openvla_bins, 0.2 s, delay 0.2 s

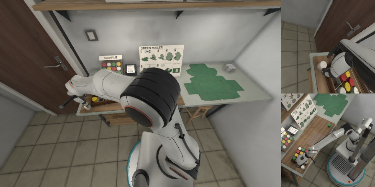R -422 70 694, 0 60 80, -83 -45 33, 33, tips 21 29 176, 22 104 178, 9 62 105, -14 57 94, -31 55 84. Camera 697, 0 -59 -81

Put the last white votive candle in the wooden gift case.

129 128 129 128 128 128 62 128 128 128 128 128 128 128 128 128 128 128 128 128 128 128
